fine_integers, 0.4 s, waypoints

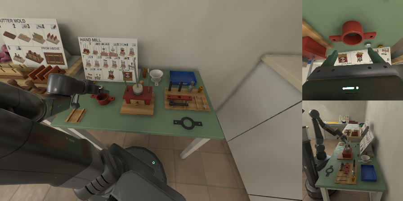R 346 -292 98, 20 -59 -78, 95 32 0, 96. Base. Head -61 50. Camera -133 -68 526, 31 -56 -77, -88 -48 0
34616,-29175,9781,14751,20658,-5208,9599,0,0,0,-10658,8799

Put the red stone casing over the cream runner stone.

35014,-29128,5545,14725,20683,-5227,9599,-10,-18,4,-10658,8799
